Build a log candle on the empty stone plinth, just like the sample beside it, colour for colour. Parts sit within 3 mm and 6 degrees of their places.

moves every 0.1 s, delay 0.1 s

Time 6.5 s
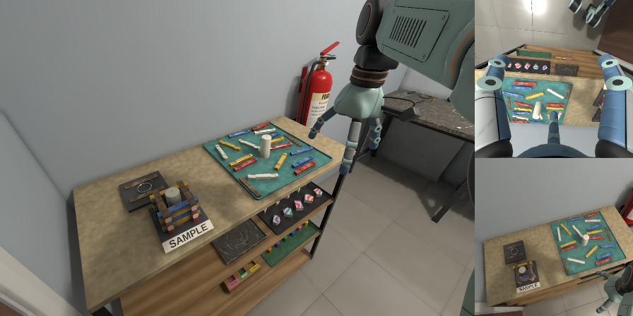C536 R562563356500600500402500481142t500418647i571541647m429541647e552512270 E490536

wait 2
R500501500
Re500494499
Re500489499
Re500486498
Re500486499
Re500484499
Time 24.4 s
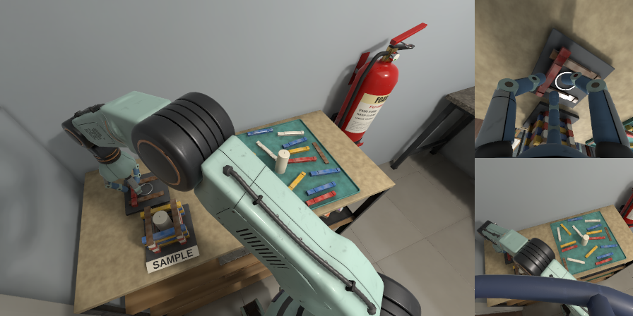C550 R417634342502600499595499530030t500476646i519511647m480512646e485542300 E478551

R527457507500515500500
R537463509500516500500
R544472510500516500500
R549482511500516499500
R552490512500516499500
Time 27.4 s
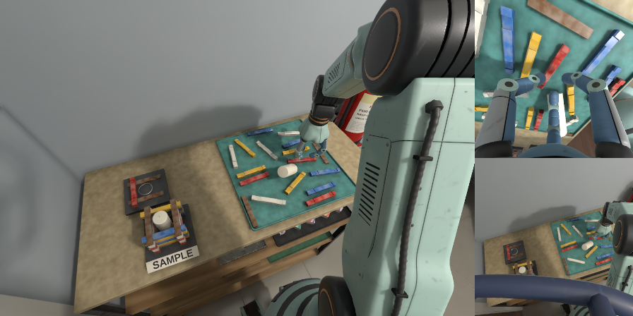C550 R561641377499600499514500401031t500476646i520511647m480512646e550521313 E478551

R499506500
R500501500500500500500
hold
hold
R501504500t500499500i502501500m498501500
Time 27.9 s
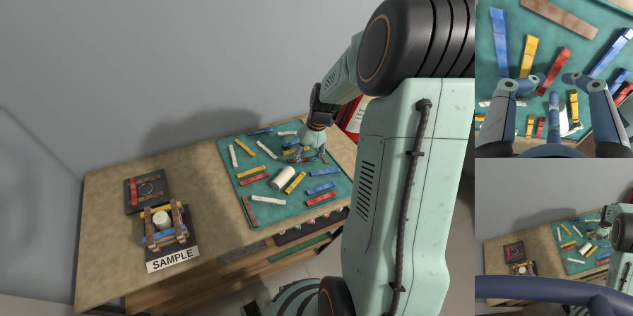C550 R560643377500600500512500401031t500476646i520511647m480512646e550522314 E478551

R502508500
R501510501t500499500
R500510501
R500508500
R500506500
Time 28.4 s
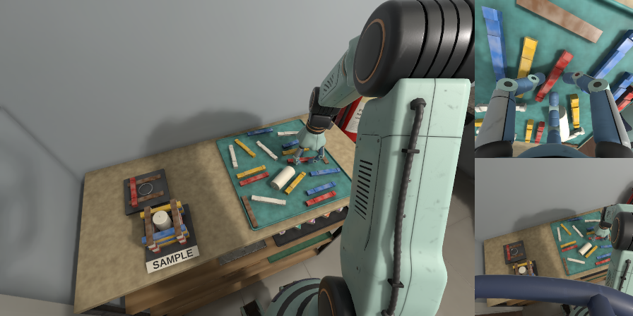C550 R561648377500600500512500401034t500475646i522513647m478513646e551524316 E478551

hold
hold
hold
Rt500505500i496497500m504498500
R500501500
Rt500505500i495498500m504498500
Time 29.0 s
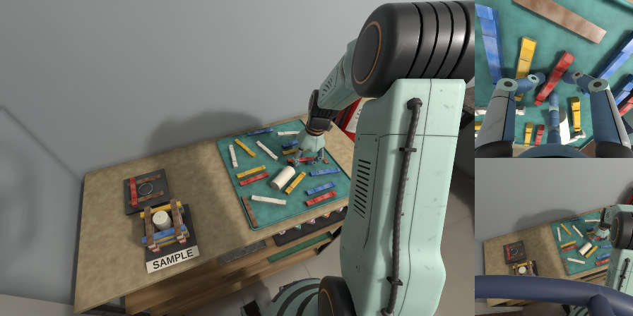C550 R561649377500600500512500401028t500479647i519511647m481511646e551524317 E478551

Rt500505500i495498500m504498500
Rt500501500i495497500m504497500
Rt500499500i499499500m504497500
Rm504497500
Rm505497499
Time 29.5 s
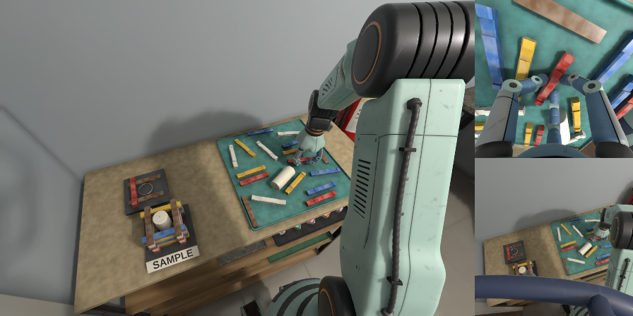C550 R561649377500600500512500401022t500479647i516510647m485510647e551524317 E478551

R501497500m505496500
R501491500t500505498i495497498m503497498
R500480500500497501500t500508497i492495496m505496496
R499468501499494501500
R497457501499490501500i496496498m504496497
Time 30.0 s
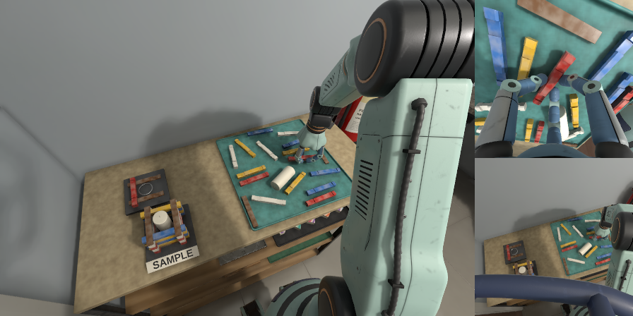C550 R561643377499600500515500401016t500480647i512508645m489508646e551521313 E478551

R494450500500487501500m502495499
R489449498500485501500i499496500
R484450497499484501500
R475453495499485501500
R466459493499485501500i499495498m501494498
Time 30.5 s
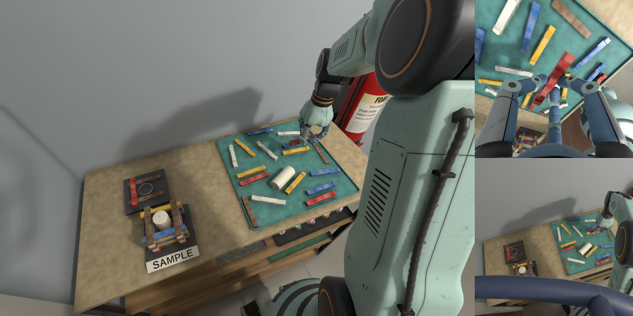C550 R555616376498600499541500409015t500480647i511508646m490508646e547512299 E478551

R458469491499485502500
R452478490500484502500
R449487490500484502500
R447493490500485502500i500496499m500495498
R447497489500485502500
